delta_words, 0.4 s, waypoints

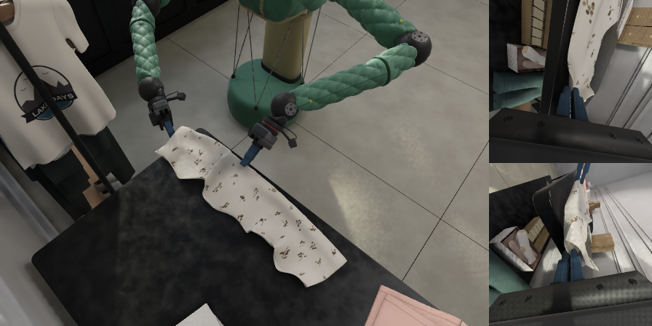R -219 848 649, 45 23 -86, 11 -97 -20, 3. L 15 826 543, -57 53 -63, -36 -84 -39, 4. Camera 1680, 1 84 55, 100 -2 0

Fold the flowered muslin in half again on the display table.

R left 1 up 1 near 2 cw 7 close 1 L left 11 down 2 near 24 tipaway 1 close 2
